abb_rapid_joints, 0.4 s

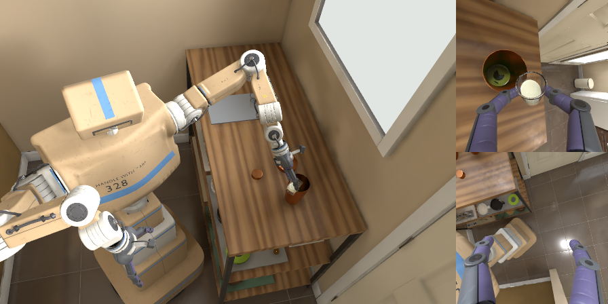R joints 135 24 -93 92 -84 40 -148, 386 -127 1216, 11 28 -95, 70 -70 -13, 126, tips 0 -74 146, 0 74 147. L joints -13 112 9 119 -45 -10 -77, 444 477 1053, 62 5 -78, 72 -44 54, 34, tips 0 25 146, 0 -25 146. Torso joints 524. Base. Camera 748 -218 2182, -41 42 -81, 65 76 7
T_ROB_R: MoveAbsJ [134.8,23.7,-93.2,91.6,-83.6,39.9,-148.1], vmax, fine, tool0;
T_ROB_R: g_MoveTo 126.1;
T_ROB_R: Set_thumb [0.0,-74.4,146.1];
T_ROB_R: Set_index [0.0,73.6,146.7];
T_ROB_L: MoveAbsJ [-13.2,112.3,9.4,119.4,-45.5,-10.5,-77.2], vmax, fine, tool0;
T_ROB_L: g_MoveTo 34.0;
T_ROB_L: Set_thumb [0.0,25.2,145.8];
T_ROB_L: Set_index [0.0,-25.4,146.0];
Set_torso [524.4];
Set_base [0.0,0.0,0.0];

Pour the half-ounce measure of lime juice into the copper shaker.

T_ROB_L: MoveAbsJ [-1.4,100.1,3.6,114.7,-47.5,-5.7,-75.5], vmax, fine, tool0;
T_ROB_L: g_MoveTo 19.2;
T_ROB_L: Set_thumb [0.0,8.7,140.6];
T_ROB_L: Set_index [0.0,-0.4,137.2];
Set_base [0.1,0.0,0.0];
